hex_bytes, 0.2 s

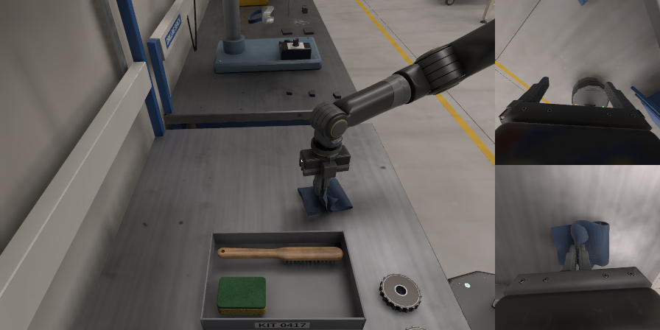R 158 613 617, 0 100 0, 99 0 13, 5. L 596 552 -88, 0 100 0, -69 0 72, 110. Camera 1547, -3 65 76, 100 5 0

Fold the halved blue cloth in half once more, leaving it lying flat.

7F580386A800800800CCD800800800800800800000
